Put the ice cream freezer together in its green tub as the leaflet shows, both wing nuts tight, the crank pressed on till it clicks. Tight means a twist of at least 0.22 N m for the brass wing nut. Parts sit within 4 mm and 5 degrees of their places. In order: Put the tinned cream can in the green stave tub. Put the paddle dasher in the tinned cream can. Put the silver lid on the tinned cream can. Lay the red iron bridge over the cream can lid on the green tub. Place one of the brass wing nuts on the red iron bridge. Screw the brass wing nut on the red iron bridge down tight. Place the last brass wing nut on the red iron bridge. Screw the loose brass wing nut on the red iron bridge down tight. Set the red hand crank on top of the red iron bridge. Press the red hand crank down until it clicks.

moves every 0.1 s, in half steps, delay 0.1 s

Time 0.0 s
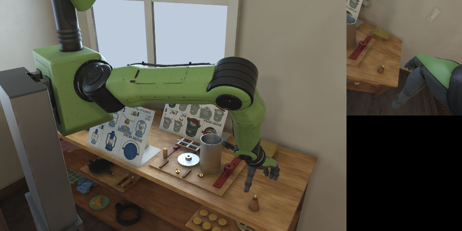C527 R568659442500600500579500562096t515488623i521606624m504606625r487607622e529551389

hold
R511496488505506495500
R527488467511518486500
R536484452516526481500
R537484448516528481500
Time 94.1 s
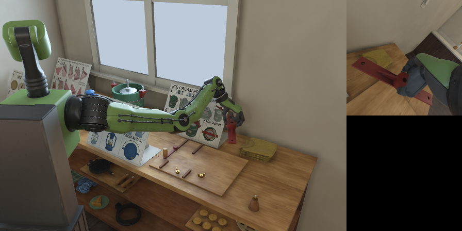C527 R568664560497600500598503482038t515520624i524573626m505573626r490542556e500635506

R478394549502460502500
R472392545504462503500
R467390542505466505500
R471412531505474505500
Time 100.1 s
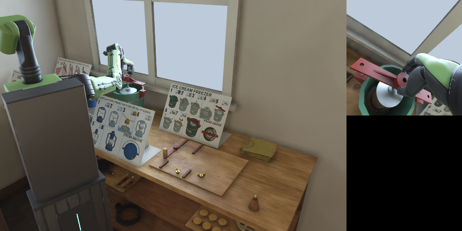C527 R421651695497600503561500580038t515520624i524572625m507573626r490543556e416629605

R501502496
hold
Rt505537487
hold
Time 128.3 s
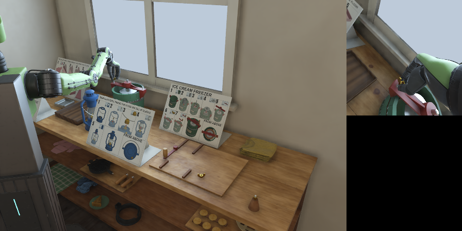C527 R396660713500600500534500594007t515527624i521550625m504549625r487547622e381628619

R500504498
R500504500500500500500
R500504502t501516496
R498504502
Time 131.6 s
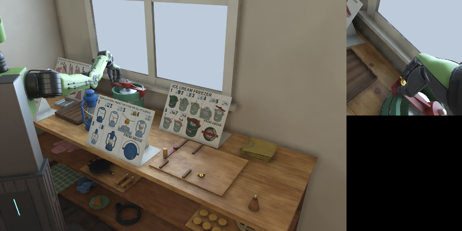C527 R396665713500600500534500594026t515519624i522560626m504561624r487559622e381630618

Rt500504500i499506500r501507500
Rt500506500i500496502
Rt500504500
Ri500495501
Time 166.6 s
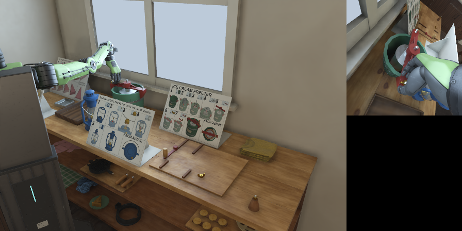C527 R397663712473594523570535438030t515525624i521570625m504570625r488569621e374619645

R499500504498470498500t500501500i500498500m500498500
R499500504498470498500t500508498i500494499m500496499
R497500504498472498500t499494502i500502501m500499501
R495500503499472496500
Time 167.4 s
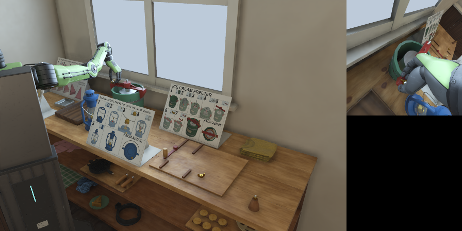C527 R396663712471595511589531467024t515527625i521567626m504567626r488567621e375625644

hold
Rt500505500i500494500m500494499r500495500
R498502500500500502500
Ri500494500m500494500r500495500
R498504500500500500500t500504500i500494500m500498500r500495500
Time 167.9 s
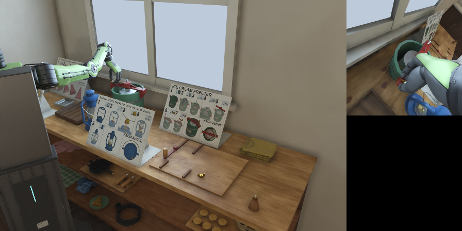C527 R396663712470595511589532466016t515531624i521562626m504562625r488563621e375624644

Rt500504500i500494500m500501500r500495500
Rt500504500i500494500m500501500r500495500
Rt500504500i500493500m500501500r500495500
Rt500504500i500499499r500495500
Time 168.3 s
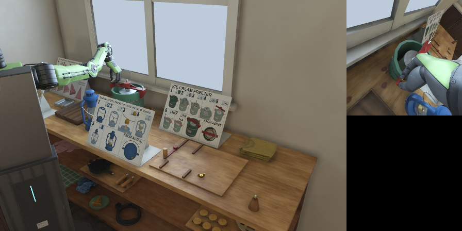C527 R396664712470595511589532466009t515535624i521556626m504562626r488558622e375625644

Rt500504500r500495500
Rr500496500
Rt501512495i499487496m500496498r500497500
Rt503525488i498478492m500491496r501495498
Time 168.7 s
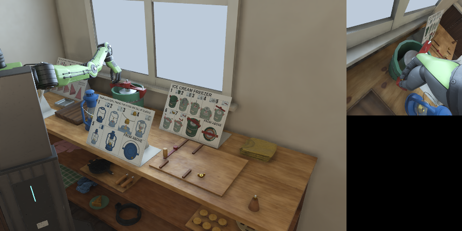C527 R396664712470595511589532466006t515538625i521557625m504563625r487553622e375625644

Rt505534481i497473489m501488495r501493497
R500500500502510502500m501491496
R498498500502518502500
R498498500502522502500m500493497
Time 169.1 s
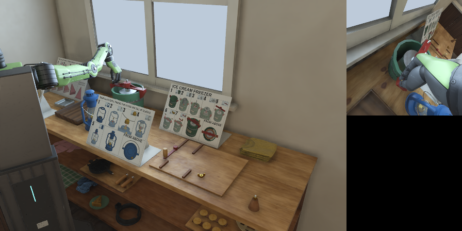C527 R396664712470595512587532463002t515538624i522552626m505559624r487552622e375624644

R498500500502524502500t505535481i497478489
R498500498501524504500
R498500498501524504500
R498500498501526504500i498481490r501492496
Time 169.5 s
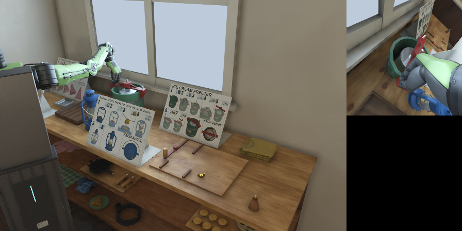C527 R397664712471594517580534450003t514537624i521550625m504560624r487554622e374622644

R498500498502526502500t507537480i498482491
R496500497502526502500i498484492
R496498497502526502500i499487494m500493498r502491496
R496498499502518502500
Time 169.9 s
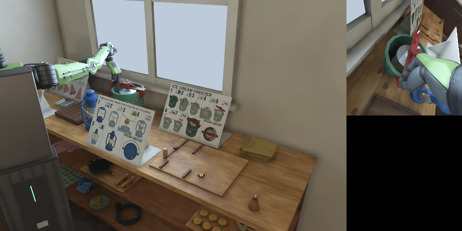C527 R397664712473594522570535438003t512535625i521547624m505560624r487556622e374619645

hold
Rt510539479r501491496
hold
Rt508531487i502490495m500494498r501493497
Rt503511497i501497499m500498500r500497499
Rt500499500i500501500m500501500r500501500
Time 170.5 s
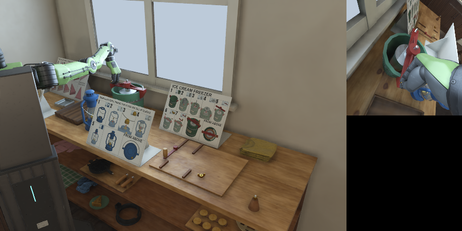C527 R397664712474594523568535435004t512535625i519547624m505560624r487557622e374619645

Rt500498500i496503500m500502500r500502500
R496500501t500497499i498504500m500504500r500504500
Rt500497499i498504500m500505500r500505500
Rt501493499i499516501m500510500r500509500
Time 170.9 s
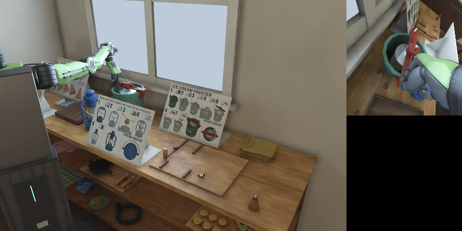C527 R397664711474594524567535435009t512532625i518549624m505562624r488559622e374618645

Rt502495500i501519501m499506501r500508500
Rt502497500i502516500m499505501r500505500
Rt502500500i502507500m499504501r500501500
Ri502504501m499503501r500499500
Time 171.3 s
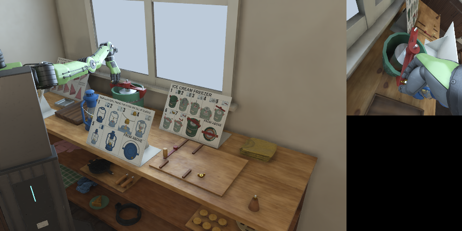C527 R396664712474593524567536434025t514526624i518565624m504568624r488568622e373618645

Rt501501500i502502501m499503501
Ri502502501
Ri503502501m500503501
hold
R502502500500498500500i502502501m500503501
R504492501500484500500m500503502
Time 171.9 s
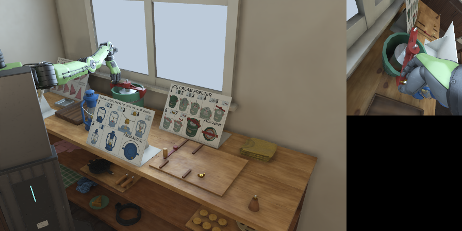C527 R396663712474593524566536434026t515527624i522566625m504570625r488567622e373618645

R504480503500470502500i500502501
R502476502500464502500i499500500m500499500
R500480500500462500500i498498500m500495499
R500484500498460500500m500494499
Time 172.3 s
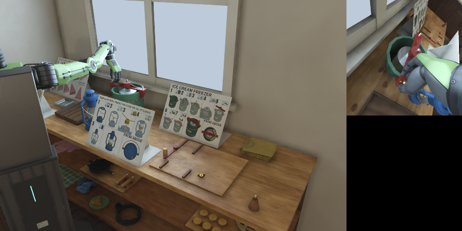C527 R397660712469593519577536447028t515527624i523568626m504572626r488567622e375619645

R502484502498462500500
R502482502500462500500
R502480502500462500500
R505478505500462498500
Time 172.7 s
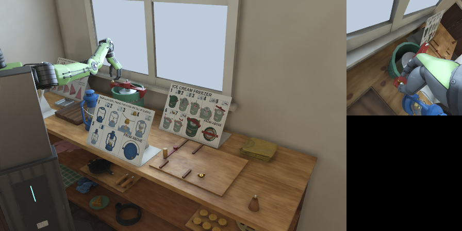C527 R397657712466594509589535470024t515527624i521566626m504567625r488567622e376620644

R511478508503462495500
R516482509506464491500
R523484509507466487500
R525484507508468483500
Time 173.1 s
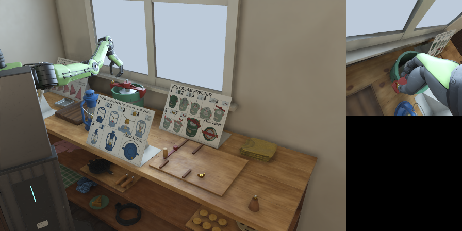C527 R399653713468595501595532496024t515527624i521566626m504567625r488567622e378621643

R524486501506468479500
R524486495503470476500
R522486490501472476500
R521486486499472473500
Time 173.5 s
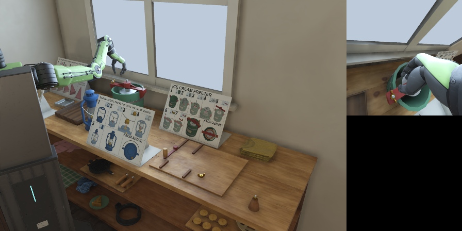C527 R405650713482598499596517520024t515527624i521566626m504567625r488567622e382626640

R518486481497474473500
R517486477495474473500
R514486470491476472500
R511484457487480473500
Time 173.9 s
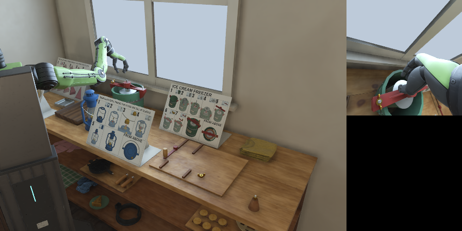C527 R410647710503600496592499539024t515527624i521566626m504567625r488567622e389632635

R508484451485484474500
R505490466489490483500
R503496486
hold
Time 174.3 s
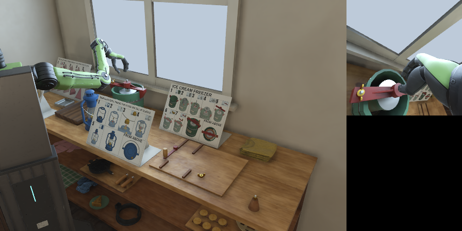C527 R413644701521597489586487550024t515527624i521566626m504567625r488567622e395635630

hold
hold
hold
R500500500500500500500
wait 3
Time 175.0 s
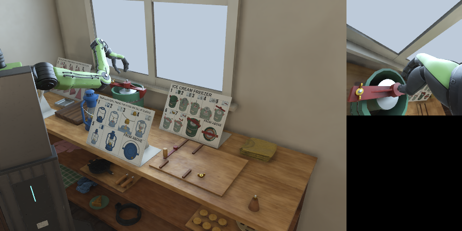C527 R413644701521597489586487550024t515527624i521566626m504567625r488567622e395634630

B500500504
B500500517
B500500535
R494500501 B500500551
B500500562
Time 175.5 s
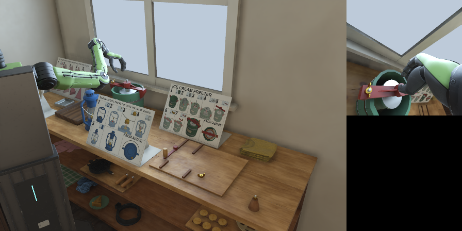C527 R405644705522597490583487554024t515527624i521566626m504567625r488567622e391634633

B500500568
B500500568
B500500562
B500500552
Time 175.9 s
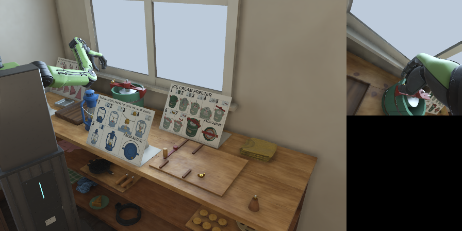C527 R369644718523597494571487569024t515527624i521566626m504567625r488567622e370635645

B500500536
B500500518
B494500505
R504498501 B480500499
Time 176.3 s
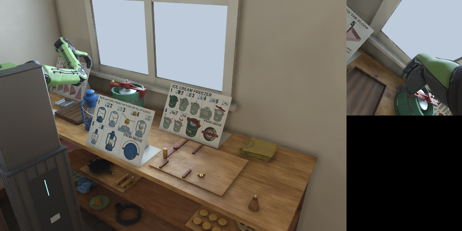C527 R347644722524597497563487577024t515527624i521566626m504567625r488567622e356635649

B464500499
B454500500
B453500500
R500498498 B460500500
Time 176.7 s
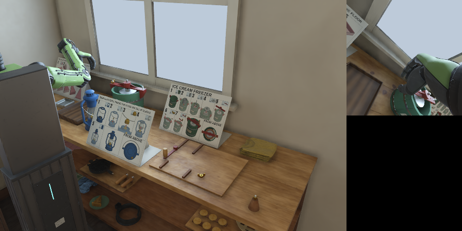C527 R357644714524597496563487577024t515527624i521566626m504567625r488567622e366635641

B475500500
B491500499
B500500494
B501500486
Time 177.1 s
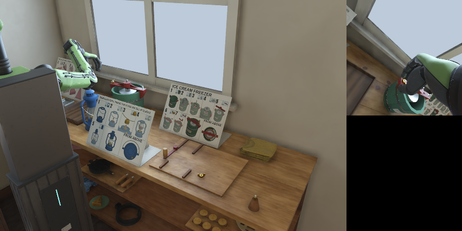C527 R367643706524597497563487576024t515527624i521566626m504567625r488567622e375634633

B500500476
R507498495 B500500467
B500500460
R500500502 B500500453
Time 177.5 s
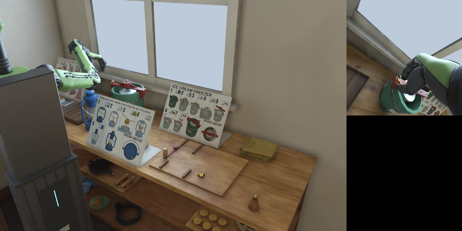C527 R378644704524597495568487572024t515527624i521566626m504567625r488567622e382635631

R500500502 B500500447
R502500498500500500500 B500500440
B500500434
B500500429
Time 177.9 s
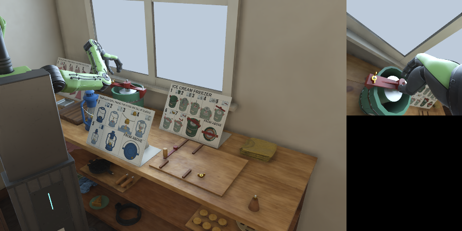C527 R407644696523597491578487561024t515527624i521566626m504567625r488567622e399634623

R500498500 B500500425
B500500422
R500498498 B500500418
B500500416
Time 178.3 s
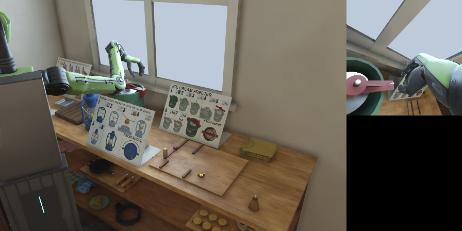C527 R445644677521597486589487543024t515527624i521566626m504567625r488567622e422634608

B500500414
B500500414
B500500415
B500500416
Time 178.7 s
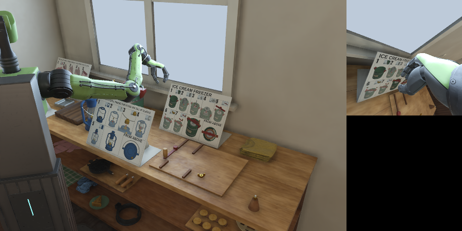C527 R483644645517597482597487519024t515527624i521566626m504567625r488567622e443634584

B500500418
B500500420
B500500424
B500500429
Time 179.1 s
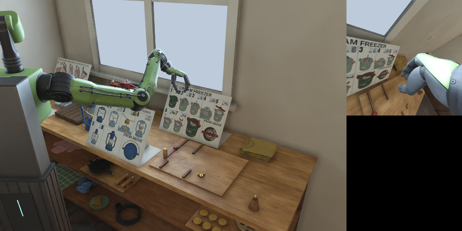C527 R510644607512597478599487495024t515527624i521566626m504567625r488567622e457634557

R498500500 B500500434
B500500440
B500500446
R498500502 B500500453
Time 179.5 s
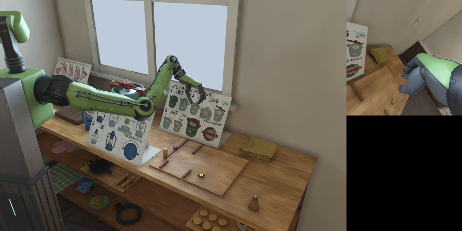C527 R525644571507597476596487476024t515527624i521566626m504567625r488567622e463634533

B500500460
B500500468
B500500476
R498500502 B500500485
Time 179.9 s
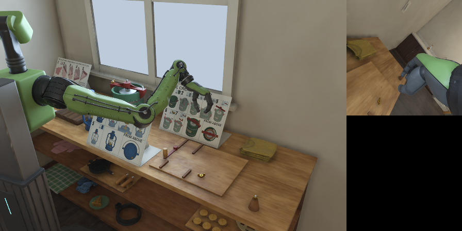C527 R531644549504597476593487464024t515527624i521566626m504567625r488567622e465634518

R497500504 B500500493
hold
hold
hold
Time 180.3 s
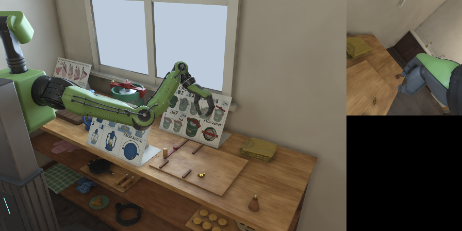C527 R532644543504597476592487462024t515527624i521566626m504567625r488567622e465635514

hold
R513542495506514499500t500493501i500507500m500507500r500507500
R524586491510528500500t500491501i500509500m500509500r500508500
R521606486512534500500t500492500
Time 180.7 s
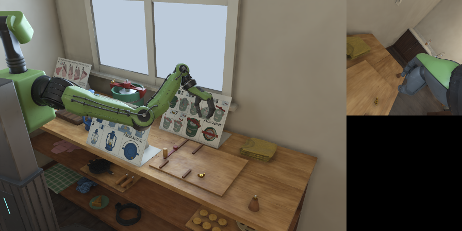C527 R533650543502598478589488455030t515524625i521569626m504570626r488570622e464635514

R514600482512536500500
R504596478510538500500r500501500
R499594477509540498500
R493596474507540497500
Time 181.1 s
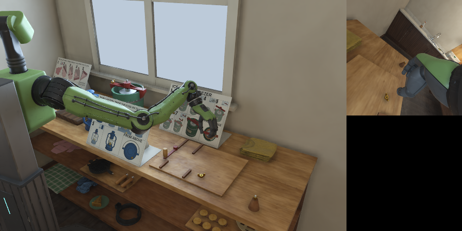C527 R536671539497599487574493433041t515519624i521575626m504575626r488575622e462640516

R491598474507538497500
R488600471505538497500
R482602466503540496500
R477604465503540495500
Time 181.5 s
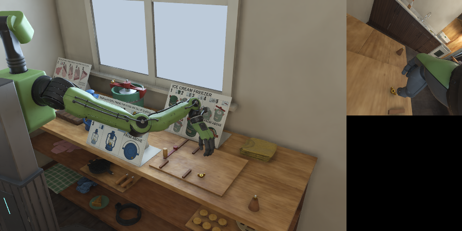C527 R534692534496600492551495414041t515519624i521575626m504575626r488575622e460645519

R476596469502536492500
R484560480501522494500
R494522491
hold
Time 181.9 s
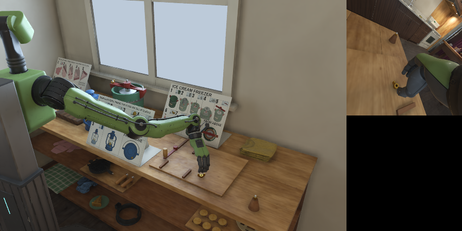C527 R530709528498600494532495405041t515519624i521575626m504575626r488575622e457649521

R498498502
hold
R500502502
R500522500502500498500
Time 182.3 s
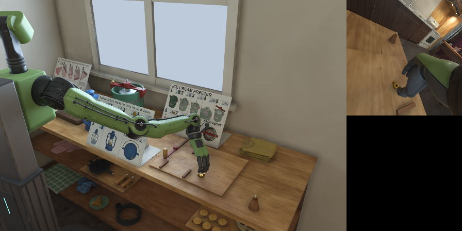C527 R530708528498600494532495405041t515519624i521575626m504575626r488575622e457649521

R500542500505500497500
R498548500507500497500
R500542500
R500532500504500499500e498500510
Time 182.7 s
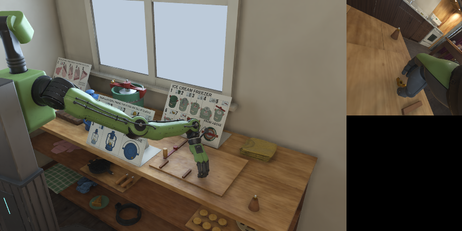C527 R530717528499600497532498405041t515519624i521575626m504575626r488575622e456650523

R500522500504500499500
R500510500
hold
hold
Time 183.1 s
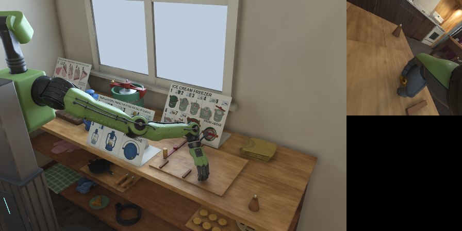C527 R530720528500600500532500405041t515519624i521575626m504575625r488575622e456650524

R500504500t500504500i500495500m500495500r500496500
R498502500500502502500t500505500i500494500r500495500
Ri500494500m500495500r500495500
R500502502t500504500i500493500m500495500r500495500
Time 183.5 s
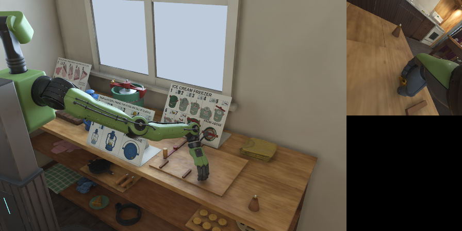C527 R530720528500600500531499405034t515522624i521572626m504571625r488571622e456650524

Rt500504500i500493499m500495500r500495500
Ri500492499m500495500r500495500
R500502502500500500500t500504500i500493500m500495500r500495500
Rt500504500m500495500r500495500
